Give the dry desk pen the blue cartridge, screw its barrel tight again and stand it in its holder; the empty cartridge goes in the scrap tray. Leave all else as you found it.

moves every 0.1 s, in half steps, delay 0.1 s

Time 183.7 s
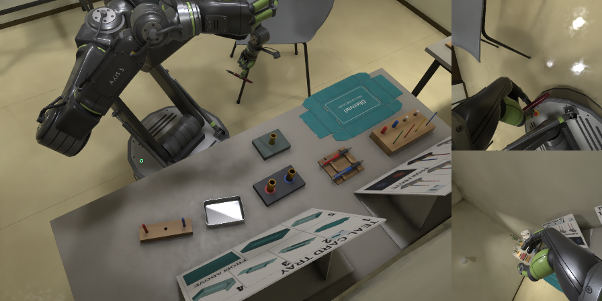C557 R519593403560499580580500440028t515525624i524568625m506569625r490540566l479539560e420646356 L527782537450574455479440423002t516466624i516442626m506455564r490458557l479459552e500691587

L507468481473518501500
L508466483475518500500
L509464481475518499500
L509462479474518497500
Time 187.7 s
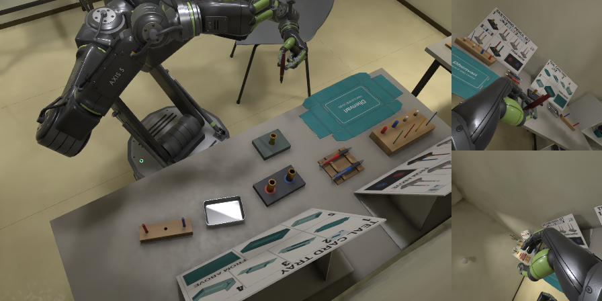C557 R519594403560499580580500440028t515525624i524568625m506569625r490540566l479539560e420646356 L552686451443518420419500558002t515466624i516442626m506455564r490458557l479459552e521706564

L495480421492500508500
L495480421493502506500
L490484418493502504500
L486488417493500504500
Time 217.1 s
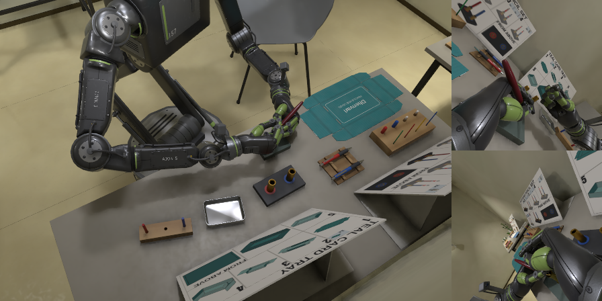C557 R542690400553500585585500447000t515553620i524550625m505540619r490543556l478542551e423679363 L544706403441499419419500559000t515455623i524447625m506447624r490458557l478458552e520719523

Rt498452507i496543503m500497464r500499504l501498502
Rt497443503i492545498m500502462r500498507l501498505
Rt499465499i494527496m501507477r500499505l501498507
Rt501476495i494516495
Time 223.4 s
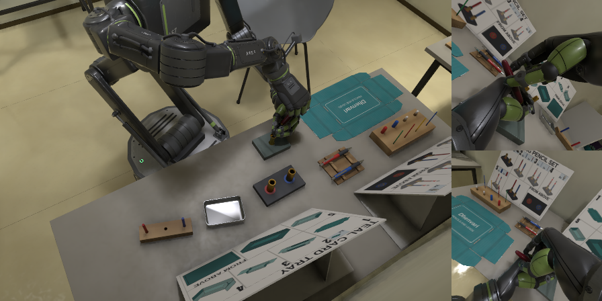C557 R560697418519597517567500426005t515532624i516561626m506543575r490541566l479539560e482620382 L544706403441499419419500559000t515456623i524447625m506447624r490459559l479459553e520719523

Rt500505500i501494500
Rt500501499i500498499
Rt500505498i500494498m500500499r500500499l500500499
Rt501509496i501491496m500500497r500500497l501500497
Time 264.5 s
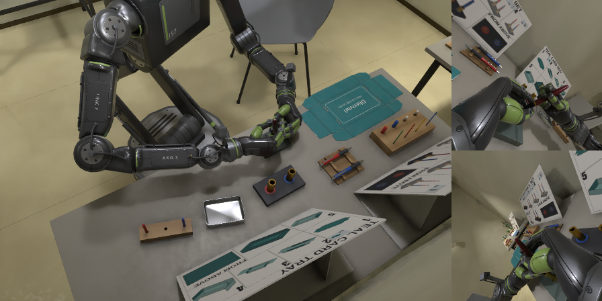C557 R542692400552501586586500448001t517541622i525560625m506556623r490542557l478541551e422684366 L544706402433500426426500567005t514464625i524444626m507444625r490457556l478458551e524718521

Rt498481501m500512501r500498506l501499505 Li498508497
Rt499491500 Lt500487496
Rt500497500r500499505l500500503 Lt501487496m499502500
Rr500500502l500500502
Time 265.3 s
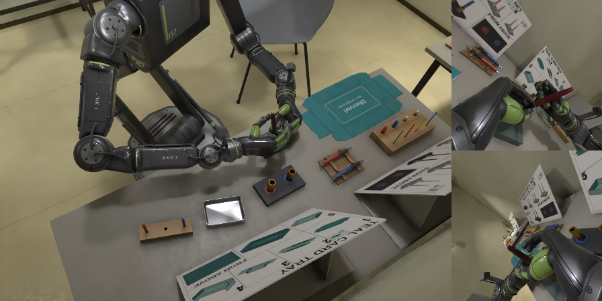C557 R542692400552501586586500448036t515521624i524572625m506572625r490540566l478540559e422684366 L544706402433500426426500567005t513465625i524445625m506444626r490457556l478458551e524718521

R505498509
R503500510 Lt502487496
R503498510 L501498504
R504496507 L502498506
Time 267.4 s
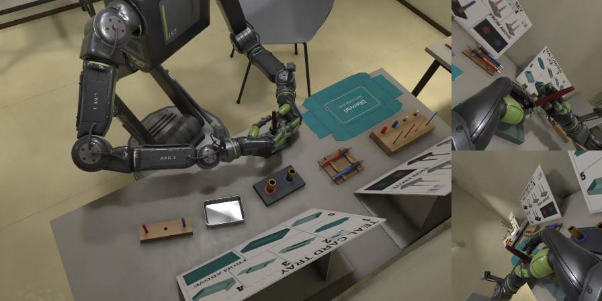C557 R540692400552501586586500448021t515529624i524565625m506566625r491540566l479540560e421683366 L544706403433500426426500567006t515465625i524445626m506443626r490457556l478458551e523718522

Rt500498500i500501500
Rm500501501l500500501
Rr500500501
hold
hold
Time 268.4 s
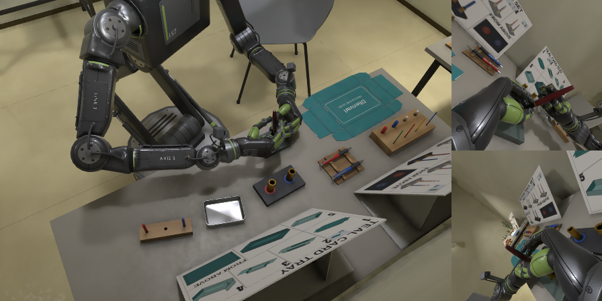C557 R540692399552500586586500448013t515532624i524561625m506560625r490540566l479539559e421683366 L545706403433500426426500567006t515465625i524444626m506443626r490457556l478458551e523718522

Rt500499500i500495500m500501500
Ri500495500m500501500
Rt500504499i500499499m500498499
Rt501510498i499498499m500495499r500500498l500500498
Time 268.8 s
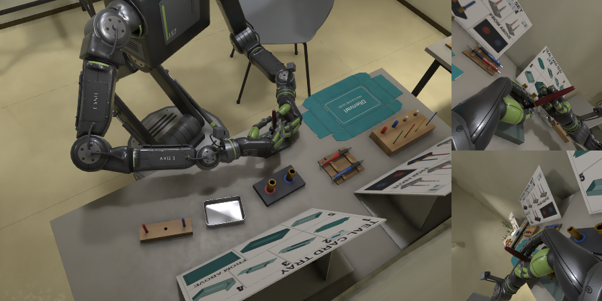C557 R540692399552500586586500448012t515530624i524556626m506560625r490540566l479539559e421683366 L544706403433500426426500567006t515465625i524445626m506443626r490457556l478458551e523718522

Rt501513497i499497498m500494498r500500497l501500497
Rt501511497
Ri499494498m499494497r500500497l501501497
Rr500500497
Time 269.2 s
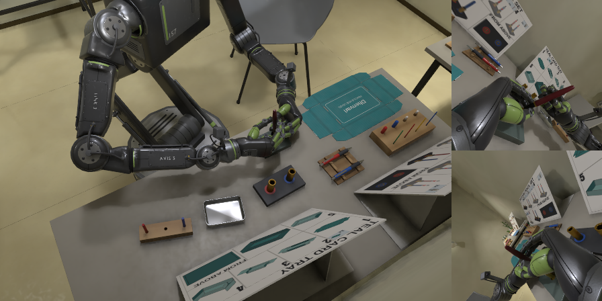C557 R540692399552500586586500448009t515533624i524557625m507559625r490540563l479539557e421683366 L545706403433500426426500567006t515465625i524445626m506443626r490457556l478458551e523718522

Rl500500498 Lt502493498i499504498m500502499
Ri499495498r500500497l500500498 Lt501500500i500501500m500501500
Lt500502500i500498500m500498500
Rr500501497l500501498 Lt500504500i500496500m500495500
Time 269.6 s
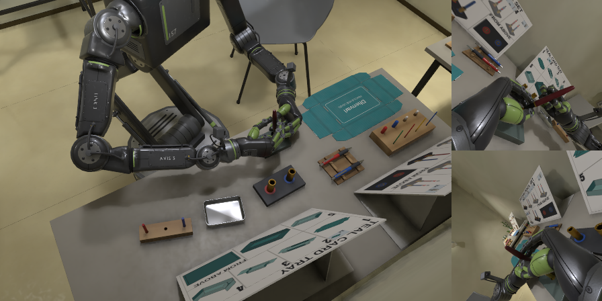C557 R540692399552500586586500448009t515533624i524557625m506558625r490540560l479540554e421683366 L545706403433500426426500567007t515466625i525444626m506443626r490457556l478458551e523718522

Lt500509499i500488500m500489499r500501502l500501501
Lt500512499i499487499m500489499r500500504l501503503
Rm500495498r500501498l500501499 Lt500507500i499491500r500501504l500501504
Lt500502500m500497500r500503504l500501503
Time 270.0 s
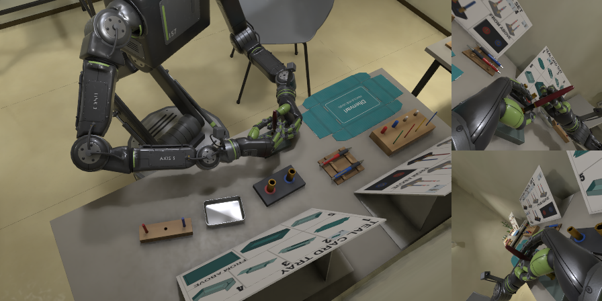C557 R540692399552501586586500448009t515533624i524557625m506558625r490541558l478541552e421683366 L545706403433500426426500567029t515476624i524432625m506432625r490457559l479460553e523718522

Lr500503504l500501506
Rr500502499 Lr500500503
Lr500499504
Lr500500502
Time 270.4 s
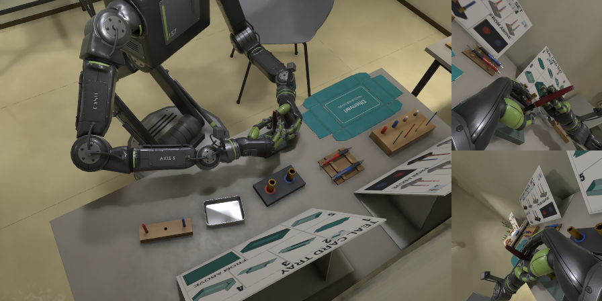C557 R540692399552500586586500448009t515533624i524557625m506558625r490542556l478542551e421683366 L545706403433500426426500567030t515476624i524430626m506431625r490459563l479461559e523718522

Lr500500502
Lr500501501
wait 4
L499498502
hold
hold
R501498502498500501500 L505496509
R501496504497500503500 L510496516500498500500
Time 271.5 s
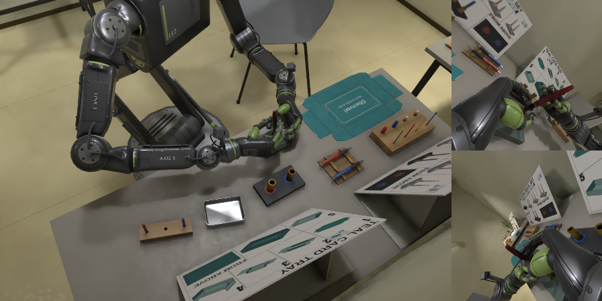C557 R540692399552501586586500448009t515533624i524557625m506558625r490543556l478542551e421683366 L545706403433500426426500567030t515476624i524430626m506431625r490460566l479461559e523718522

R501494504495500505500 L515496523500496500500
R503494505494500508500 L517496526500496500500
R503494505492500508500 L520494530500496500500
R503496503492500508500 L523492531500494500500
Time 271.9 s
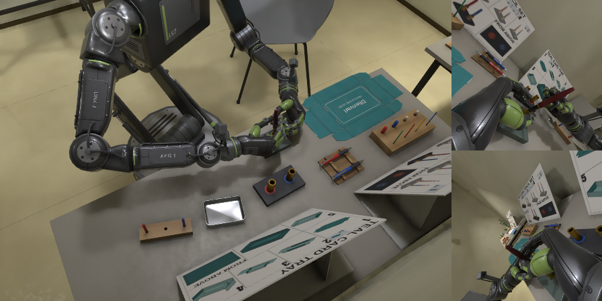C557 R541692400551506586586502448009t515533624i524557625m506558625r490543556l478542551e422679363 L548706408435500424424500565030t515476624i524430626m506431625r490460566l479461559e524718525

R503496503492500508500 L525494531500494500500
R505494505492500508500 L523494531498496501500
R505494505494500508500e515460486 L519492530498496501500
R503494505494500508500 L516492527500496500500e507494525
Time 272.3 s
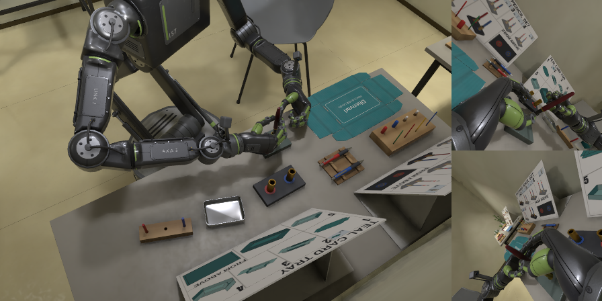C557 R542692400551514585585505448009t515533624i524557625m506558625r490543556l478542551e424672360 L554705414438500421421500562030t515476624i524430626m506431625r490460566l479461559e524717530

R502496506493500506500 L515492523500496500500
R501498504495500505500 L510494520
L505494511500498500500
hold
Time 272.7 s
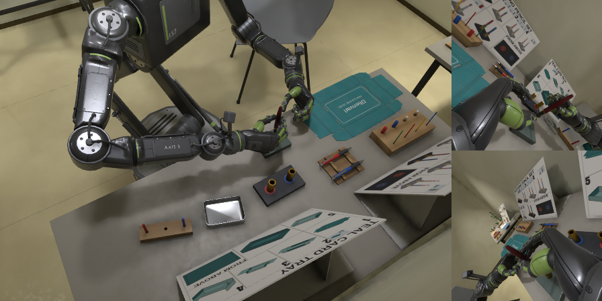C557 R543691401550519584585507448009t515533624i524557625m506558625r490543556l478542551e426666358 L557703419440500420420500560030t515476624i524430626m506431625r490460566l479461559e525716535

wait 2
R499500502 L499498502
R501504502
R501506504
R499508504
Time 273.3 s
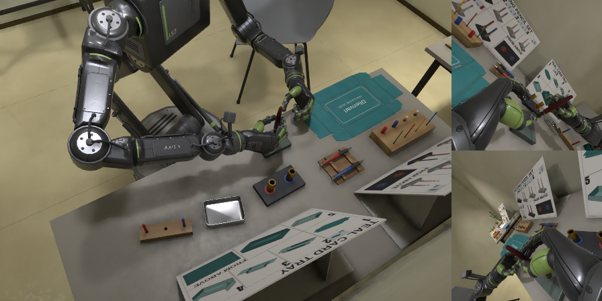C557 R543692401550520584585507448009t515533624i524557625m506558625r490543556l478542551e426666358 L557703419440500420420500560030t515476624i524430626m506431625r490460566l479461559e525716535

R499508502
R498506501
R498506501
R499506502
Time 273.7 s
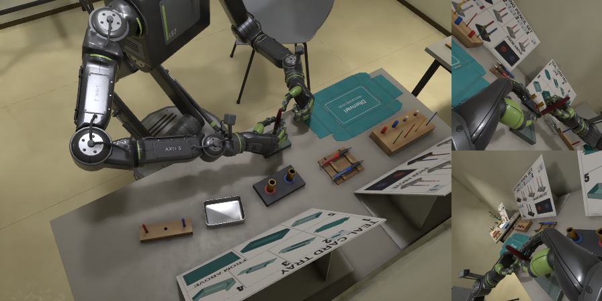C557 R543694401550520584585507448009t515533624i524557625m506558625r490543556l478542551e426668359 L557703419440500420420500560030t515476624i524430626m506431625r490460566l479461559e525716535

R499506504
R499506504
hold
R499500502
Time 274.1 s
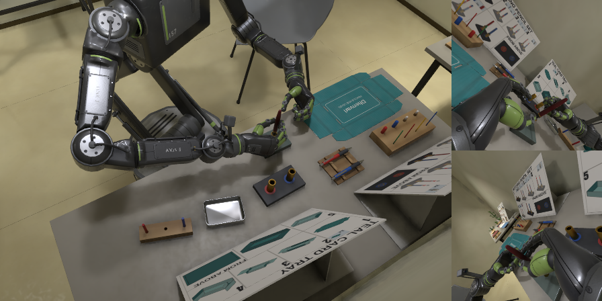C557 R543696401550520584585507448009t515533624i524557625m506558625r490543556l478542551e426669359 L557703419440500420420500560030t515476624i524430626m506431625r490460566l479461559e525716535

R499502502
R499502502
R500502500
R500502500
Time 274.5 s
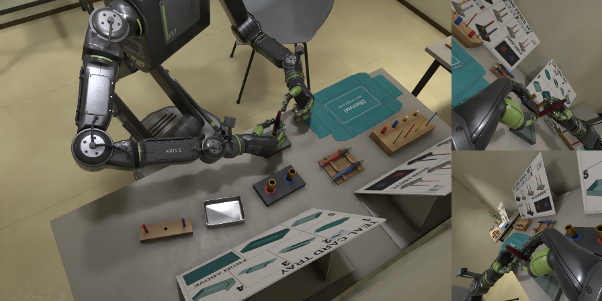C557 R543697401550520584585507448009t515533624i524557625m506558625r490543556l478542551e426670359 L557703419440500420420500560030t515476624i524430626m506431625r490460566l479461559e525716535

R499498502
hold
hold
hold
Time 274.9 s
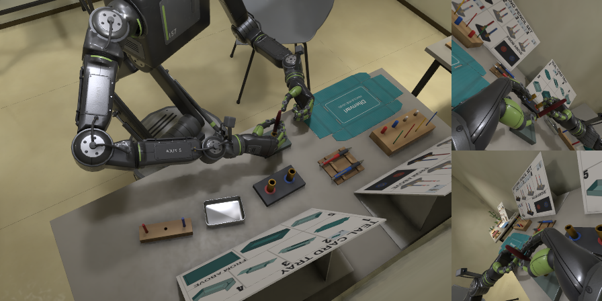C557 R543697401550520584585507448009t516533624i524557625m506558625r490543556l478542551e426670359 L557703419440500420420500560030t515476624i524430626m506431625r490460566l479461559e525716535

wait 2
Rt500509497i499496499m500497499
Rt500504499i500498500m500499500
Rt500499500i500501500m500501500
Rt500497500i500503500m500503500
Rt500495500i500505500m500505500
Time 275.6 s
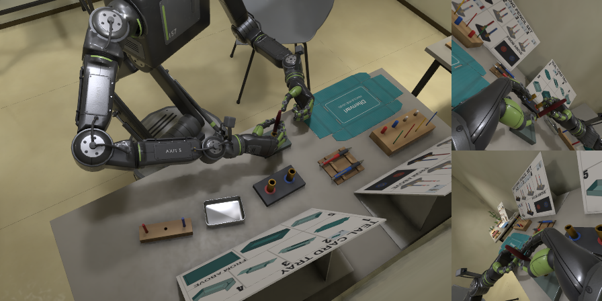C557 R543697401550520584585507448011t516532624i524558626m507559625r490543556l478542551e426670359 L557703419440500420420500560030t515476624i524430626m506431625r490460566l479461559e525716535

Rt500487500i500514500m500513500r500499504l500499502
Rt500491500l501497503
Rr500498507l501498505
Rt499499500
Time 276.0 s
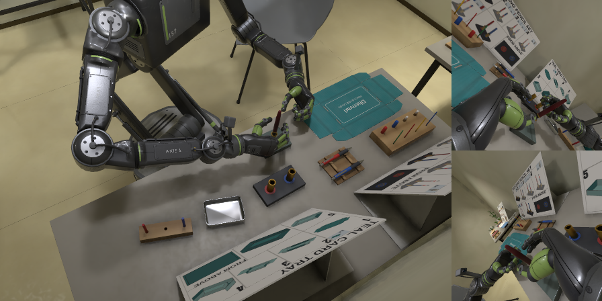C557 R543697401550520584585507448034t516521624i524571625m507571625r490542559l479539554e426670359 L557703419440500420420500560030t515476624i524430626m506431625r490460566l479461559e525716535

Rr500501503
Rr500500502l500500502
R496496499501500498500r500500502
R492496494503502495500l500500502
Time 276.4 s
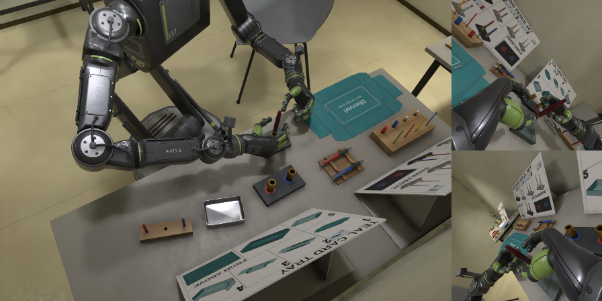C557 R543697401550519584585507448036t515521624i524572625m507572625r490541564l479539558e426670359 L557703419440500420420500560030t515476624i524430626m506431625r490460566l479461559e525716535

R491498488503504495500r500499501l500500502
R490498486504504493500r500499501
R488496487506504492500
R486496485508504492500
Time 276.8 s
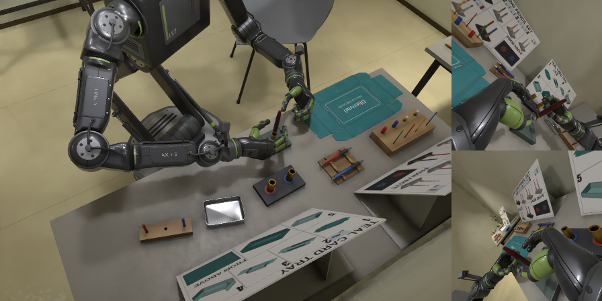C557 R541697398553514584584504446036t515521624i524572625m507572625r490540566l479539560e423674361 L557703419440500420420500560030t515476624i524430626m506431625r490460566l479461559e525716535

R486494485508506490500
R486494485508506490500
R488494487506504490500
R490494486506504492500
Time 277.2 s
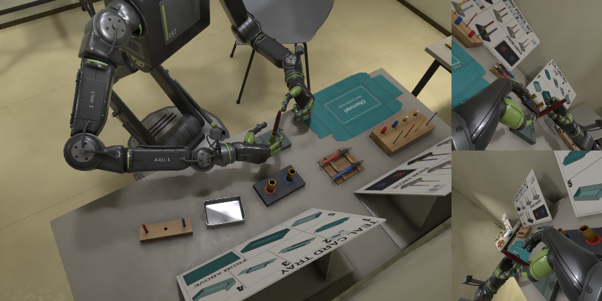C557 R538695394557506582582502443036t515521624i524572625m507572625r490540566l479539560e418680364 L557703419440500420420500560030t515476624i524430626m506431625r490460566l479461559e525716535

R492494488507504494500
R493494489505504495500
hold
hold
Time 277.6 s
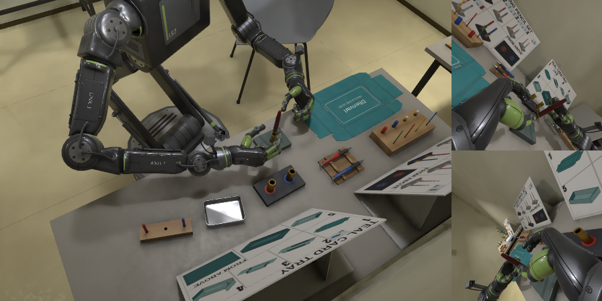C557 R537695392559500581581500441036t515521624i524572625m507572625r490540566l479539560e415683366 L557703419440500420420500560030t515476624i524430626m506431625r490460566l479461559e525716535

R501498502499500498500
hold
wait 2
Rt509505500i500508500m500503501
Rt536523495i501528498m500516504r499500513l500499503
